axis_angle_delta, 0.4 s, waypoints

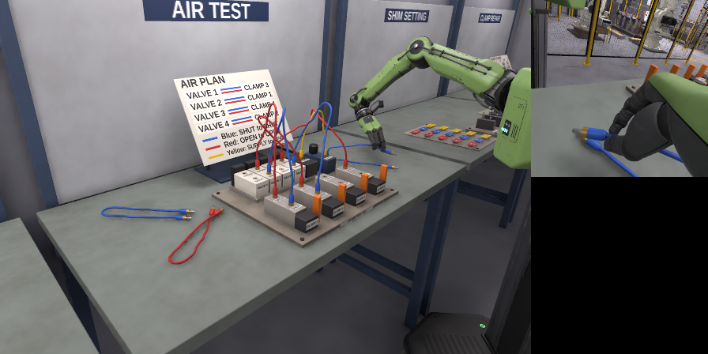R 366 -370 918, -34 23 -91, 4 97 24, 0, tips 20 39 125, 21 57 126, 6 32 89, -10 43 110. Base. Camera 696 978 1361, 8 -92 -39, -100 -9 0

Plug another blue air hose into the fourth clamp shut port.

position: -0.1 0.0 4.1; rotation: -0.82 -0.56 -0.08 0.2; thumb: 0.0 0.6 -0.2; index: -0.1 -0.8 -0.3; middle: 0.0 0.1 0.2; ring: 0.0 -0.2 -0.1
base: 0.0 0.0 0.0
